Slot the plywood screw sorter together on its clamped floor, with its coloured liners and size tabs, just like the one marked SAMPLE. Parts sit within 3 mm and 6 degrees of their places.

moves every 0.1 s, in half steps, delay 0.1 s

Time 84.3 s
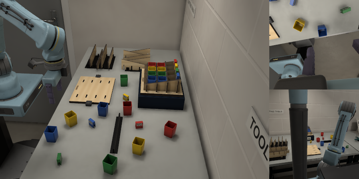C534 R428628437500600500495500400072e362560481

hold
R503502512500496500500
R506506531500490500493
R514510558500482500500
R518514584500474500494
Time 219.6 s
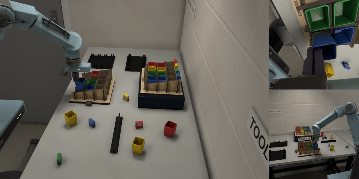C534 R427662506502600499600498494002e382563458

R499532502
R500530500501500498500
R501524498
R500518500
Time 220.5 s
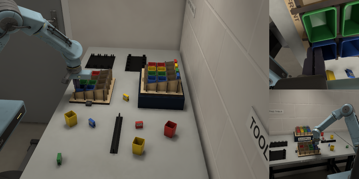C534 R427670506503600499600497494002e386566459

R500502500499500502507
hold
hold
R500490500
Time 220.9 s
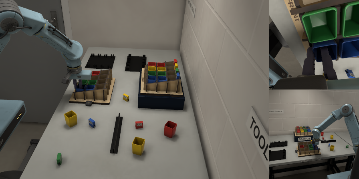C534 R427671506502600499600498494013e386567459

R497474501
R495458496501502498500
R496450485500506500500
R496452468500512500500e468476473
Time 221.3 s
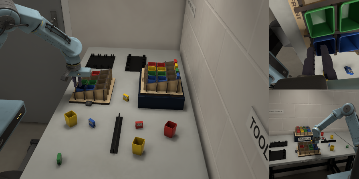C534 R427664505503600499600497493013e381563457

R498466449500520500500
R497484427499530502500
R495498406501540503500
R496506389501546503500
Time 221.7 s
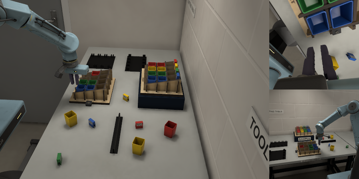C534 R426658493502600499597498475013e374558450

R493506384501546503500
R495506391500544500500
R495506400500542500500
R495506421500534500500
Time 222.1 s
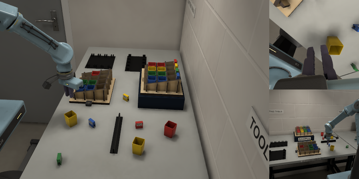C534 R425659468501600499582499443013e368555442

R497504446499522502500
R497502471499512502500
R501500487
R501500498
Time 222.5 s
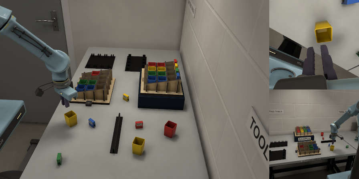C534 R424660457500600500573500431013e366555440

hold
hold
R503510503500502500500
R506522507500504500500
